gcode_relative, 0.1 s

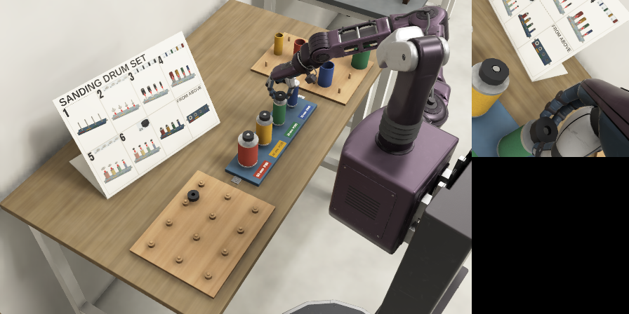R 490 -268 122, -1 0 -100, 92 40 -1, 24, tips 11 21 105, 21 58 106, 5 57 105, -9 36 47, -18 35 43. Base. Camera -155 659 1107, 44 -50 -74, -75 -66 0

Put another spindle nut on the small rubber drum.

G91 G1 X0.0 Y0.0 Z0.0 A0.1 B-0.1 C-10.2 S9.2
M100 (thumb) 1.2 -0.9 0.0
